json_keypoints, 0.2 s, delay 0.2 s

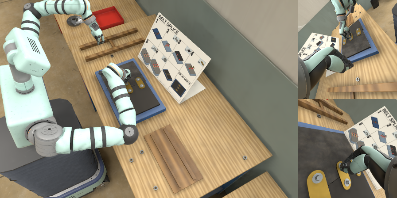R 517 16 919, 0 0 -100, 86 50 0, 5, tips 13 27 105, 13 52 106, 5 38 54. L 470 271 1004, -1 1 -100, -42 91 1, 0, tips 11 -40 102, 18 -37 104, 3 -41 105. Base. Camera 290 -717 1887, 25 50 -83, 90 -44 0
{"right": {"points": [517.6, 16.2, 1039.4, 506.5, 9.9, 919.4, 528.2, 22.6, 919.4], "thumb": [13.1, 27.1, 104.8], "index": [12.8, 52.3, 105.7], "middle": [5.3, 37.5, 53.9]}, "left": {"points": [471.7, 270.2, 1123.8, 466.2, 280.1, 1003.9, 474.6, 262.0, 1003.7], "thumb": [10.6, -39.6, 102.4], "index": [17.8, -37.0, 103.7], "middle": [3.0, -41.1, 105.0]}, "base": [0.0, 0.0, 0.000]}

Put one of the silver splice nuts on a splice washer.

{"right": {"points": [517.5, 16.4, 1037.2, 508.4, 11.4, 917.3, 525.7, 21.5, 917.2], "thumb": [13.8, 34.4, 103.0], "index": [14.1, 45.0, 103.6], "middle": [5.3, 37.6, 53.9]}, "left": {"points": [471.9, 270.4, 1123.6, 466.3, 280.3, 1003.7, 474.7, 262.2, 1003.5], "thumb": [14.4, -47.0, 99.4], "index": [17.0, -33.3, 101.9], "middle": [3.6, -37.2, 103.0]}}
